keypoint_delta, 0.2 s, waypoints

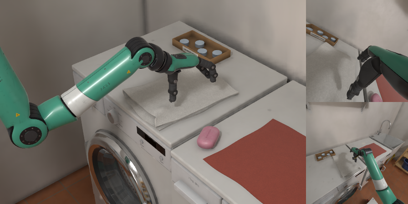R 89 872 1240, 24 96 12, 86 -27 43, 119, tips 21 -14 152, 30 130 154, 5 130 155. Camera 962, -2 60 80, 100 4 0

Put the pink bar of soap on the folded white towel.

R460504493503500503499502492t500500500i500499500m500500500
